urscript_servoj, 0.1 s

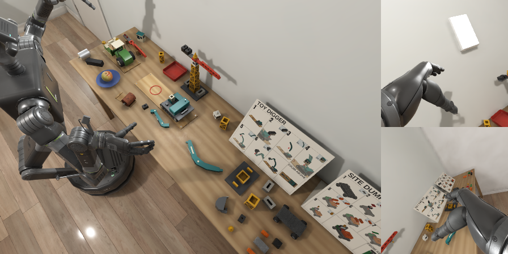R joints 24 35 41 139 31 -95 83, 410 -456 388, 90 27 -33, 31 -95 7, 96, tips 15 -12 123, 21 106 124, 4 106 125, -13 107 122, -28 104 102. L joints -3 73 50 130 67 -49 40, 431 371 472, 77 -27 -58, -62 -9 -78, 96, tips 15 12 123, 21 -106 124, 4 -106 125, -13 -107 122, -28 -104 102. Torso joints 257. Base. Camera 423 -890 1138, 20 45 -87, 92 -40 0
servoj([0.4249, 0.6087, 0.7152, 2.4263, 0.5464, -1.6640, 1.4404]) # right
rq_move(0) # right
set_thumb([0.015, -0.012, 0.123]) # right
set_index([0.021, 0.106, 0.124]) # right
set_middle([0.004, 0.106, 0.125]) # right
set_ring([-0.013, 0.107, 0.122]) # right
set_little([-0.028, 0.104, 0.102]) # right
servoj([-0.0564, 1.2671, 0.8698, 2.2625, 1.1707, -0.8572, 0.6919]) # left
rq_move(0) # left
set_thumb([0.015, 0.012, 0.123]) # left
set_index([0.021, -0.106, 0.124]) # left
set_middle([0.004, -0.106, 0.125]) # left
set_ring([-0.013, -0.107, 0.122]) # left
set_little([-0.028, -0.104, 0.102]) # left
set_torso([0.257])
set_base([0.000, 0.000, 0.0000])

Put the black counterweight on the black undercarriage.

servoj([-0.1784, 1.1511, 0.9792, 2.2651, 1.4115, -1.0911, 0.5743]) # left
